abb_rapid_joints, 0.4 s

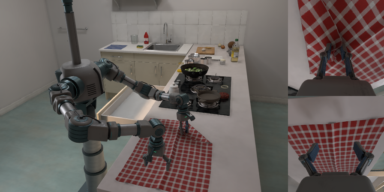R joints 87 45 -98 84 -91 79 -51, 553 -278 1010, 0 0 -100, -100 0 0, 96. L joints 49 22 -42 72 -133 92 -15, 598 178 931, 12 -12 -99, -70 -71 0, 27. Torso joints 478. Base. Camera 823 -1125 1792, -32 85 -42, 94 34 -4
T_ROB_R: MoveAbsJ [87.1,44.6,-97.8,83.5,-91.2,79.5,-50.6], vmax, fine, tool0;
T_ROB_R: g_MoveTo 96.0;
T_ROB_L: MoveAbsJ [49.5,21.7,-42.4,72.1,-133.0,91.6,-14.7], vmax, fine, tool0;
T_ROB_L: g_MoveTo 27.3;
Set_torso [478.4];
Set_base [0.0,0.0,0.0];

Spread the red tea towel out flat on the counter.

T_ROB_L: MoveAbsJ [49.4,22.0,-42.4,73.9,-132.8,92.8,-13.5], vmax, fine, tool0;
T_ROB_L: g_MoveTo 13.7;
Set_base [0.0,0.1,0.0];
